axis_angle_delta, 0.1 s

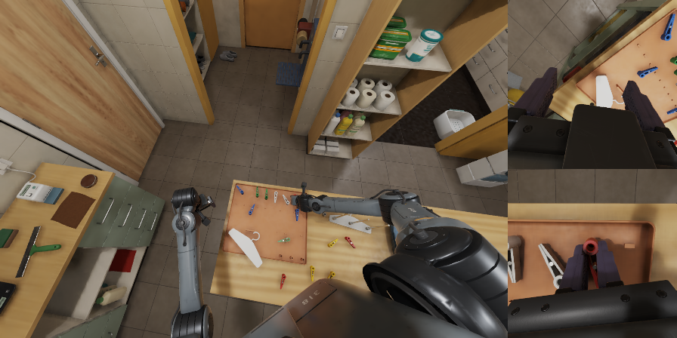R 309 -381 29, 34 -18 -92, -47 -88 0, 18. L 453 96 266, 0 0 -100, 0 -100 0, 94. Base. Camera 211 -30 1041, 35 -21 -91, -51 -86 0

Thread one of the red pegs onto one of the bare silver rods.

right position: -2.0 -0.5 2.7; rotation: 0.15 0.18 -0.97 1.0; gripper: 0.9
left position: 0.0 0.0 0.0
base: 0.0 0.0 0.0
